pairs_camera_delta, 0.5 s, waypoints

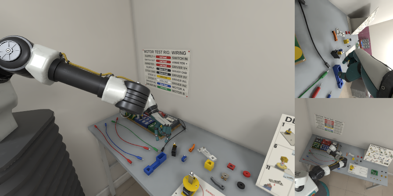R 75 214 734, -12 99 -7, 92 9 -37, 17, tips 15 24 124, 15 69 126, 6 44 74, -10 40 66, -21 39 60. Base. Camera 580, -7 -91 -41

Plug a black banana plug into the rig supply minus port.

position x=+7 y=+24 z=+22 rotation rx=-12.6 ry=-1.1 rz=+5.1 grip=+1 thumb thumb_x=+0 thumb_y=+0 thumb_z=+0 index index_x=+0 index_y=+0 index_z=+0 middle middle_x=+0 middle_y=+0 middle_z=+0 ring ring_x=+0 ring_y=+0 ring_z=+0 little little_x=+0 little_y=+0 little_z=+0 | base forward=+0 left=+0 turn_left=+0.0
